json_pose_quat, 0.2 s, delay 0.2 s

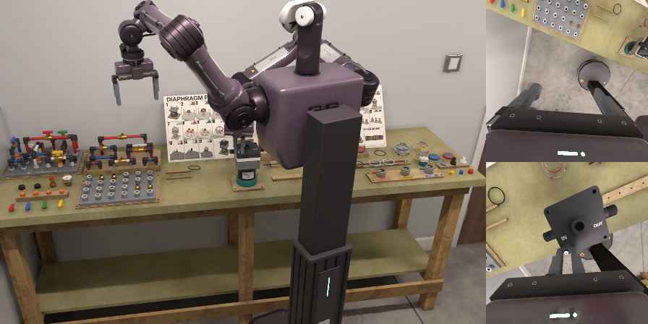R 401 72 183, 0 0 -100, -53 -85 0, 15. L 314 467 496, 0 0 -100, 0 -100 0, 110. Base. Camera -1135 756 1064, 80 -36 -49, -41 -91 0
{"right": {"position": [0.401, 0.072, 0.183], "rotation": [0.001, 0.961, -0.277, -0.002], "gripper": 0.015}, "left": {"position": [0.314, 0.467, 0.496], "rotation": [0.001, 1.000, 0.000, -0.001], "gripper": 0.110}, "base": [0.000, 0.000, 0.000]}

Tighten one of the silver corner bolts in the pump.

{"right": {"position": [0.401, 0.073, 0.182], "rotation": [0.002, 0.987, 0.162, 0.000]}}
